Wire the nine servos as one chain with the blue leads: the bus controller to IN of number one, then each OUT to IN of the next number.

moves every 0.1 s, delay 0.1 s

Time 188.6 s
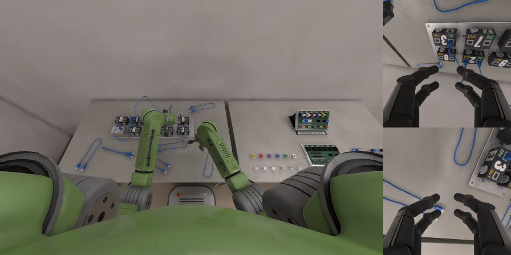C561 R515684325497598517460483590026t518479646i518521646m482521647r482479646e546616244 L472660352522580555403522506030t518524646i518478645m482479645r482522645e448627243 E500560

R519505507496472495500 L512510476506476484500t500485495i500519492m500520492r500481492
R519505507496472496500 L512511476506477483500t500502501i500495502m500495502r500504502
R518506507496473496500 L512512476506479482500t500507503
R517508506496473496500 L511512476507480482500
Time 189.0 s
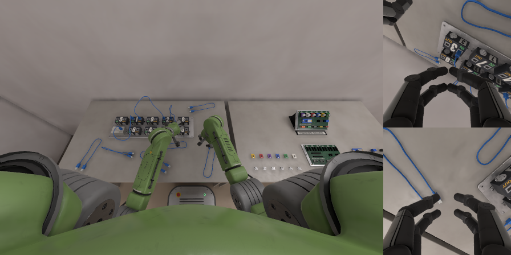C561 R523687329498600510426492566026t518479646i518521646m482521647r482479646e545617249 L477664343517571569414545475001t518510642i518494641m482493641r482508641e443628226 E500560

R514509506496474497500 L511511478507481482500
R512511505496477498500 L511510480507483482500
R508516503498485499500 L510510481506485483500
R505519501499492499500 L509510482506486484500
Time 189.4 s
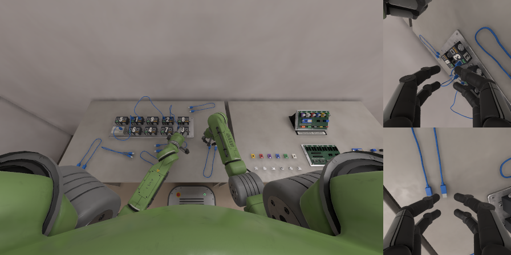C561 R530691331500600502406499534026t518479646i518521646m482521647r482479646e544619255 L482669333513559579439568459027t518521647i518479647m482479647r482521647e434627218 E500560

R502514500 L509509483506487485500
L509508484505489485500
R500500499501500500500 L507506489504491487500
L504504493504494491500
